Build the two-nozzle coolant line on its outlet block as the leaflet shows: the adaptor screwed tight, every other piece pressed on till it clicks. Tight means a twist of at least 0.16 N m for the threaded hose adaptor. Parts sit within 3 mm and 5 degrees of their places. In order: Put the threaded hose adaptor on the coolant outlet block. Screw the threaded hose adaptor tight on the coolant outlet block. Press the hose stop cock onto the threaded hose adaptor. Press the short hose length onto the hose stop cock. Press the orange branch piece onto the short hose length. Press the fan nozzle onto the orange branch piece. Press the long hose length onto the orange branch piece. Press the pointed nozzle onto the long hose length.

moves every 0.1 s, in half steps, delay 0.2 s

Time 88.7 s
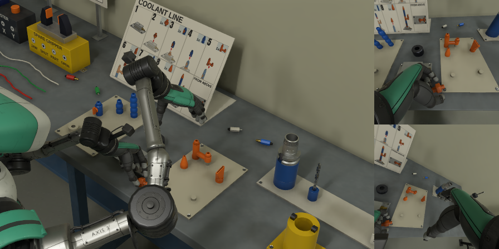C538 R497740560500600500586500550096t515488623i521606624m504606625r487607622l472604602e487730472 L473802574539585464462479410025t515481624i515426626m507457574r490460566l479461560e378804594

L500510500
L500508500
L500506500
L499504498i499499500
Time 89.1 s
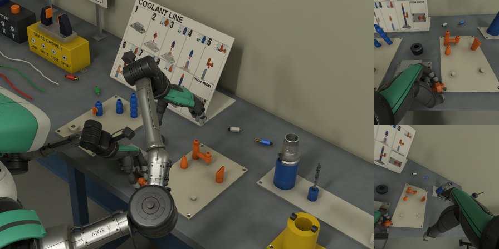C538 R497740560500600500586500550096t515488623i521606624m504606625r487607622l472604602e487730472 L474804574539585464462479410025t515481624i515426626m507457574r490460566l479461560e377804594

L500500500500500500500
Li499498500
hold
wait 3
L497500500t500498500i499501500
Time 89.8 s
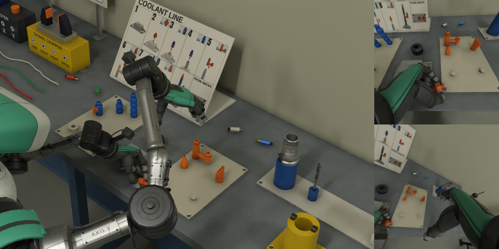C538 R497740560500600500586500550096t515488623i521606624m504606625r487607622l472604602e487730472 L474804574540585464462480410025t515481624i515426625m507457574r490460566l479461560e377804594

Lt500496500i500503500
Lt501492499i501508499m500500497r500500497l500500498
Lt500491499i501509499l501500497
Lt501492499i501508499m500500497r500500497
L500498500t500494499i500506499m500500497r500500497l501499497
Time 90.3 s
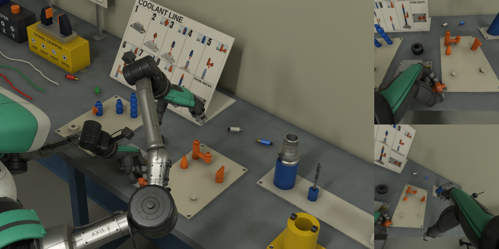C538 R497740560500600500586500550096t515488623i521606624m504606625r487607622l472604602e487730472 L473804574539585464462480410014t515474624i516433625m507457572r490460564l479461558e376804594

Lt500494499i500506499m500500497r500500497
Lt500493499m500500497r500500497l500500498
Li501506499m500500497r500500497l500500498
Lt501492499i501507499m500500497l500500498
